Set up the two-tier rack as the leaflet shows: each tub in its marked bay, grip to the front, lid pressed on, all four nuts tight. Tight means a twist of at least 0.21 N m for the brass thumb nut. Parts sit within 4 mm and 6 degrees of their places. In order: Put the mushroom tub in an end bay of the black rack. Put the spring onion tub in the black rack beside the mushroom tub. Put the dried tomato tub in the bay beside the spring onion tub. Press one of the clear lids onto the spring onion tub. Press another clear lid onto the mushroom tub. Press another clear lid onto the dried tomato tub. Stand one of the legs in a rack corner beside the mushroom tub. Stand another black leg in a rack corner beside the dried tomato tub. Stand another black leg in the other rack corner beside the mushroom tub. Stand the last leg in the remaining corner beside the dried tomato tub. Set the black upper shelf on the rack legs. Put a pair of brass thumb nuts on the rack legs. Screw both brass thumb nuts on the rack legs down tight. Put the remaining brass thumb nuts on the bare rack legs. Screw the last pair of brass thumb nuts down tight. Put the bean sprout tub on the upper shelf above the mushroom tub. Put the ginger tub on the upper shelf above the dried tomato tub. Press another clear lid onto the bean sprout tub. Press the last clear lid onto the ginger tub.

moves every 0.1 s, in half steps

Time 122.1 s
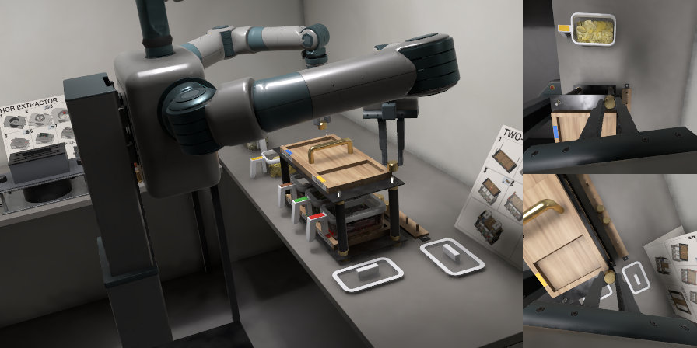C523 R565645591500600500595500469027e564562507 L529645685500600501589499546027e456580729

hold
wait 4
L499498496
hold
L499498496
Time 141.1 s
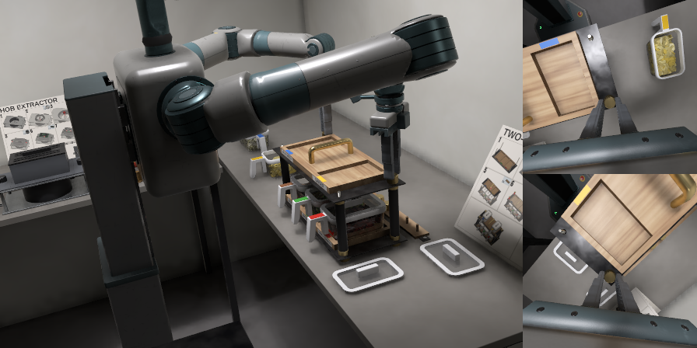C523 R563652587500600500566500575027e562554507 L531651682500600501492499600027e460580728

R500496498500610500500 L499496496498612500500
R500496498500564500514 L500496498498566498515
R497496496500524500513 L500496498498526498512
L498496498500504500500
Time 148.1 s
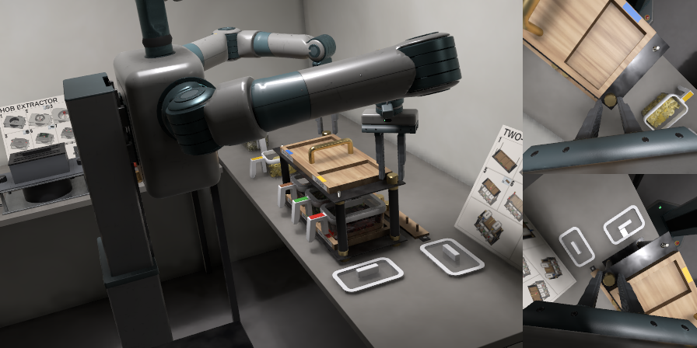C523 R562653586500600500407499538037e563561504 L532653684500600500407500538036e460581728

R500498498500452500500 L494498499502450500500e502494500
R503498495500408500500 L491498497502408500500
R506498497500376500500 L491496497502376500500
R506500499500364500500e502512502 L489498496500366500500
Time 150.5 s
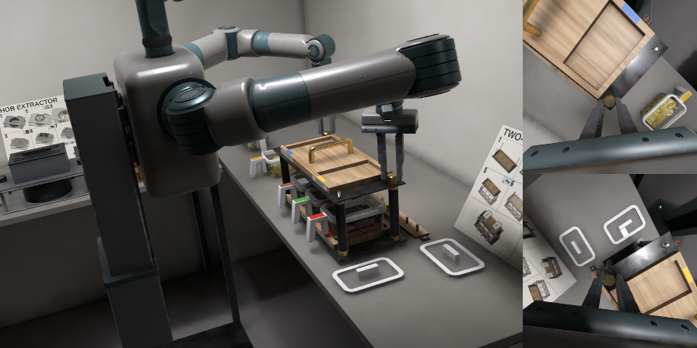C523 R562653586500600500407500537027e564562504 L532653684499600500407499537027e460581728

R496498499500502500515 L502498498500502498515
R495498497500502500509 L502498498500500498509
hold
L502498498500500498500
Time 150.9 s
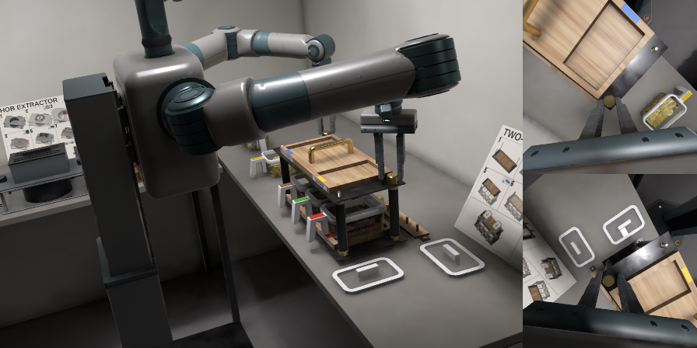C523 R562653586500600500408500538036e563562504 L532653684500600500407500538034e460581728

hold
hold
R500498498500492500500 L497498496500492500500
R500498498500454500500e501500504 L493496497500454500500
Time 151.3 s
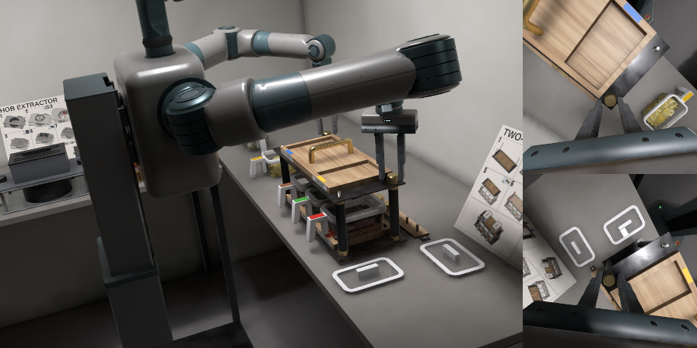C523 R562653586500600500407500536036e563562503 L532653684500600500406500535036e460581728

R504498497500410500500 L491498497500410500500
R506498499500378500500 L489498498500378500500
R506498499500366500500 L491498497500366500500
R506498501500362500500e503510504 L493496495500362500500e504500501
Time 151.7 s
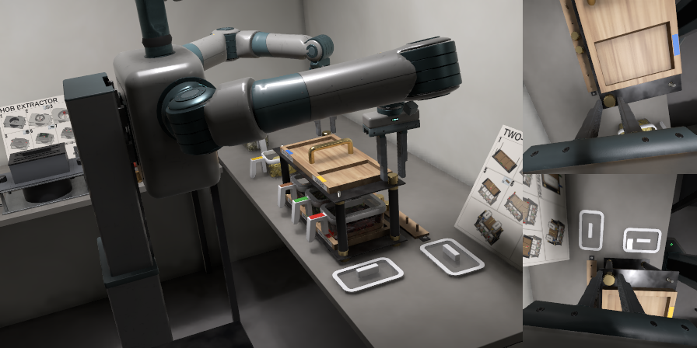C523 R563653586500600500405500468036e564563503 L531653684500600500405500468036e459581728

R506500501500362500500 L493496495500362500500
R504498501500394500500 L493498495500394500500
R500498500500438500464 L495498497500438500464
hold
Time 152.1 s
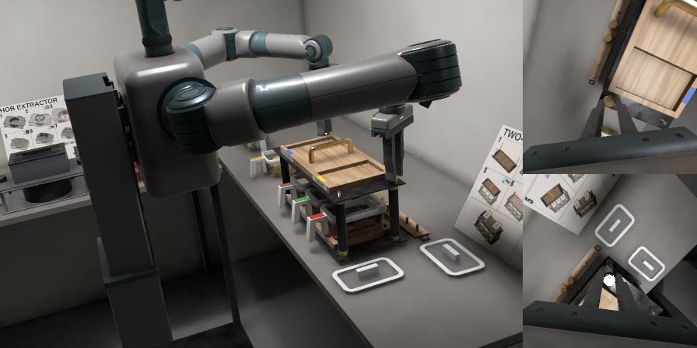C523 R564653586500600500436500423027e564564504 L530653683500600500436500423027e458581729

hold
hold
hold
R495498497500530500500 L500496500502532500500
R495498495500576500500e500496498 L502496502500576500500
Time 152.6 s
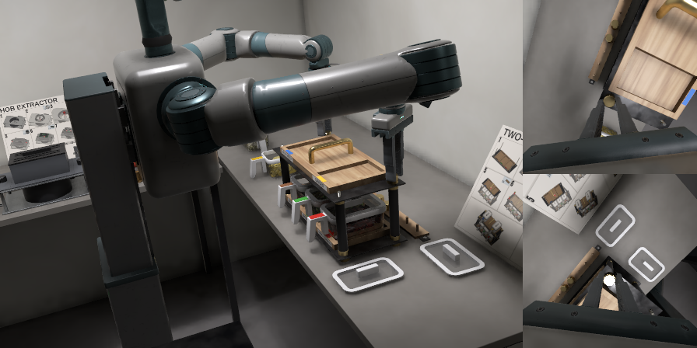C523 R564653586500600500435500424027e564564504 L530653683500600500436500423027e458581728

R493498493500616500500 L505496503500616500500
R493498493500636500500e498490500 L507498503500636500500e505494495
R491498493500640500500e498490502 L508498501502642498500
R491498495500640500500e499488504 L508498499502642498500
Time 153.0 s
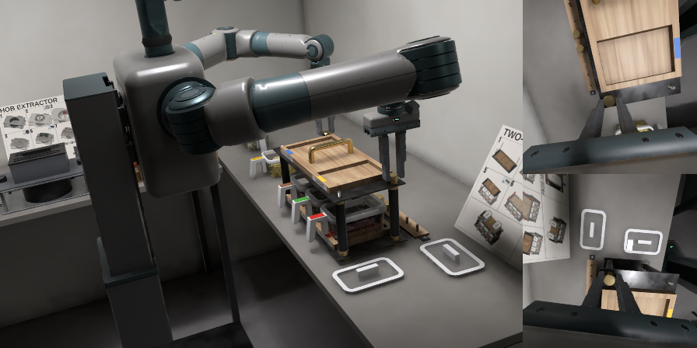C523 R563653586500600500401500484028e564563504 L531653684499600500401499483028e459581728

R491498497500620500500 L508498497500622498500
R494498499500578502500 L506498497500580500500
hold
hold
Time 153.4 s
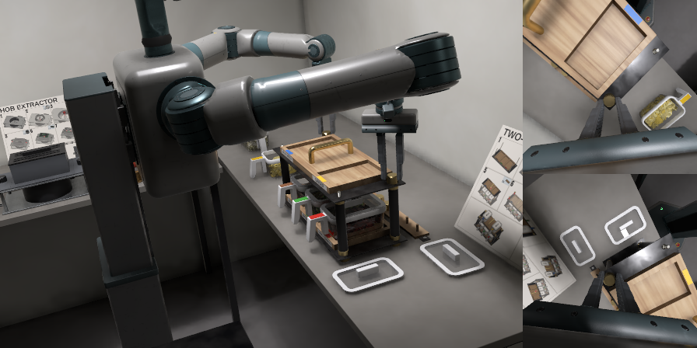C523 R562653586500600500407500536027e563561504 L532653684499600500407499536027e460580728

hold
hold
R498498498500504500515 L502498498500502498515
R498498498500504500509 L502498498500502498509
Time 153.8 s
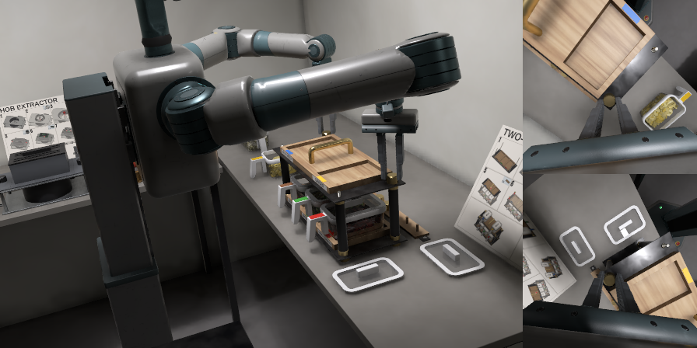C523 R562653586500600500407500537029e563561504 L532652684499600500407499537041e460580728

hold
hold
R499488496 L495486497
R500466498 L497462496
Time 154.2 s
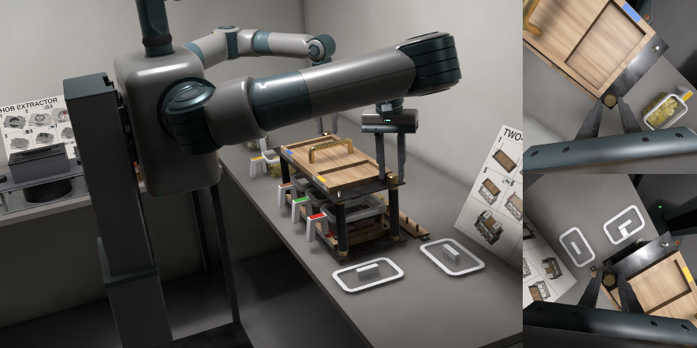C523 R562652586500600500408500538036e563561504 L532652684500600500407500538036e460580728

R500440498500490500500 L506438487500506500500
R498414498500474500500 L523424468500520500500
R495408497500446500504 L547432442500538500505
R497418496500418500500e491464493 L571462411500558500500
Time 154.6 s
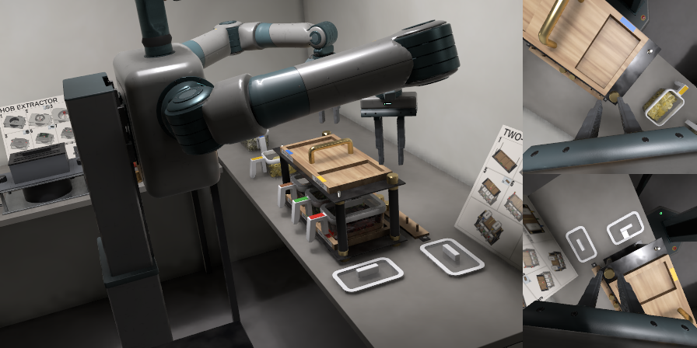C523 R562640586500600500403500525040e562555502 L535642680500600500411500547041e464576726

R497440496500394500500 L590498394500570500500e623496431
R500460498500380500500 L601528384500574500500
R499474496500376500500 L600554390500572500500
R500482498500374500500e504514501 L587582401500564498500
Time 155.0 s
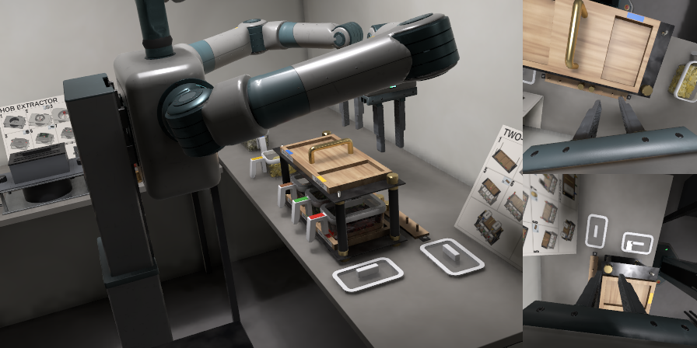C523 R562632586500600500408500461040e561553501 L552644662499600500438500578041e485577714

R498488498500372500500e505514503 L570608418500554498500
R496492501498372500500e505514507 L553630439499542496500
R496496499498372500504e505518505 L538642457499532496500
R498500500500372500500 L524650472500520498500
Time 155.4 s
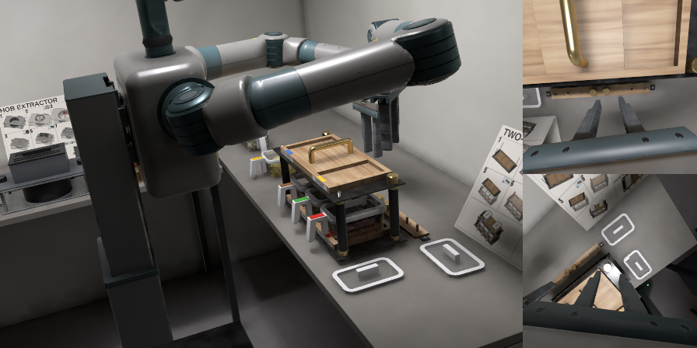C523 R562630586500600500460500408044e562555501 L562664649499600500462500593041e497587702

R498512500500378500497 L513638482500512498500
R498530498500386500500 L507616491502506498500
R496546499500408500500 L502580498
R496558499500436500500e507538507 L500542500
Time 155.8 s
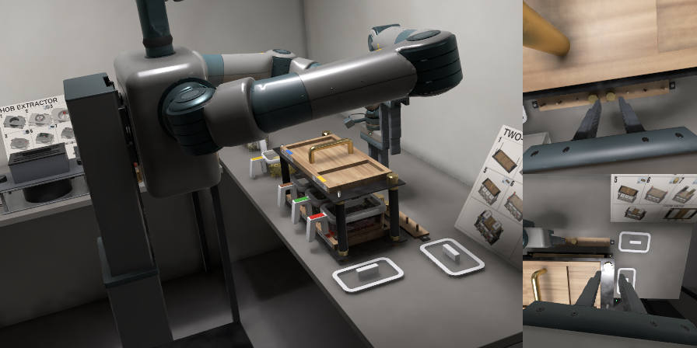C523 R563635586500600500526500403041e563561501 L565685647499600500468500595041e499599698

R496552499500464500500e505528507 L498516500
R496532499e503518508
hold
hold
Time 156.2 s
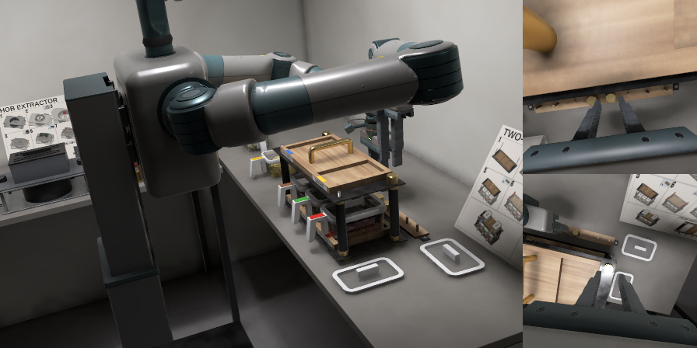C523 R562642586500600500541500409041e564564501 L565687647500600500468500595041e499601697

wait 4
L498498500
hold
L496498503
L496498503
hold
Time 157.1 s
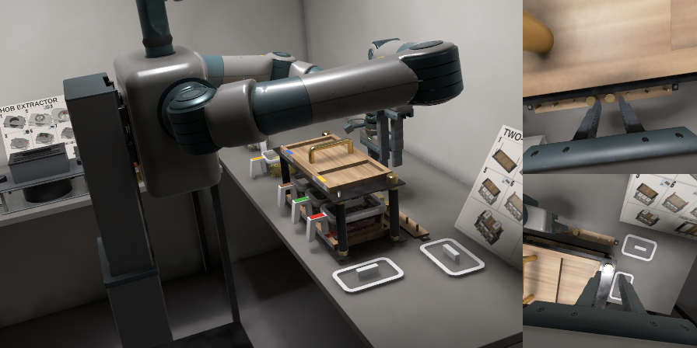C523 R562642585500600500541500409041e564564501 L564687647500600500468500595041e498601698

hold
hold
L496514501
L496530501
L494542501
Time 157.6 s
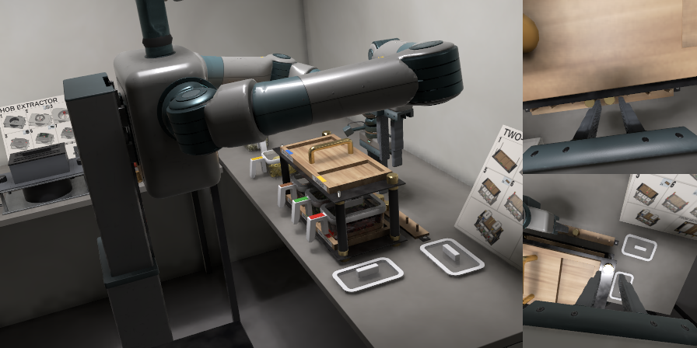C523 R562642585500600500541500409041e564564501 L564691648500600500468500595041e498602697

L496540501498502498500
L496528501
hold
hold
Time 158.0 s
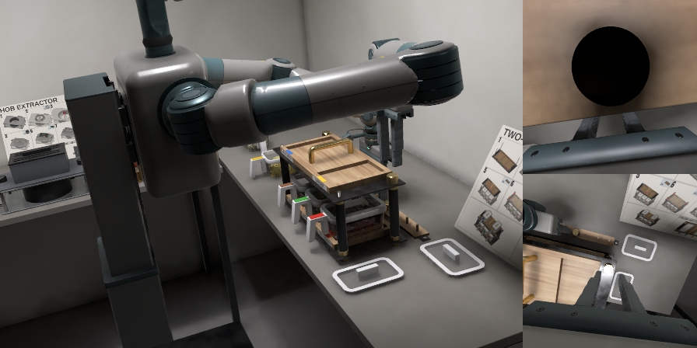C523 R562642586500600500541500409041e564564501 L564695648500600499468501595041e497605697

hold
L500498498500500500460
hold
hold
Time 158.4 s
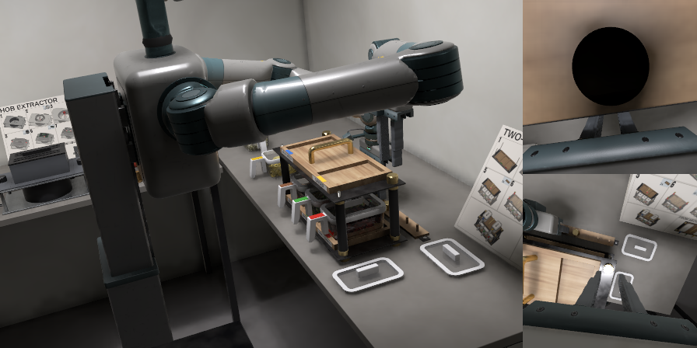C523 R562642585500600500541500409041e564564501 L564695647500600499468501595027e497605697

L498498500
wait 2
L498476502e504482501
L496448503
L496412503
